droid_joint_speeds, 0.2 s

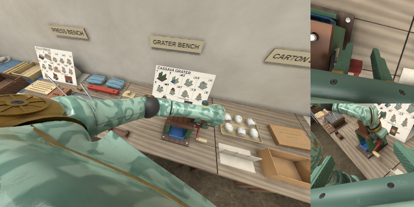R joints -23 64 30 115 -71 85 -94, 339 -313 1148, 21 91 -35, 97 -24 -5, 110. L joints 56 -2 -78 62 63 -97 -68, 505 -24 874, 29 9 -95, 30 -95 0, 34. Torso joints 424. Base. Camera 103 41 1454, 52 34 -79, 55 -84 0

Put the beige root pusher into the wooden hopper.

[0.00, 0.00, 0.00, 0.00, 0.00, 0.00, 0.00, 0.00, 0.09, -0.03, 0.08, 0.12, 0.15, -0.26, 0.12, 0.69, 0.000, 0.000, 0.000, 0.00]
